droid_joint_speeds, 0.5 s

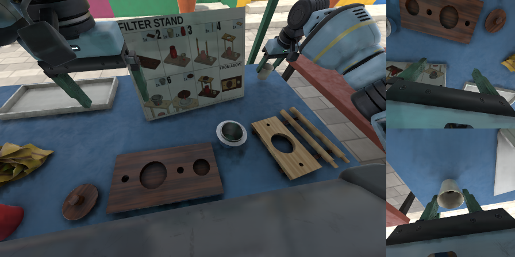R joints 115 42 -63 58 70 -89 12, 699 -417 69, 26 0 -97, -1 100 0, 57. L joints 130 29 -66 107 -76 114 -97, 446 116 203, 0 0 -100, 0 100 0, 110. Torso joints 300. Base. Camera 217 -12 389, 56 -9 -83, -16 -99 0

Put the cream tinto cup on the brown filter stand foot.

[0.05, -0.01, 0.02, -0.02, 0.00, -0.06, -0.01, 0.67, 0.00, 0.00, 0.00, 0.00, 0.00, 0.00, 0.00, 0.00, 0.000, 0.000, 0.000, 0.000]
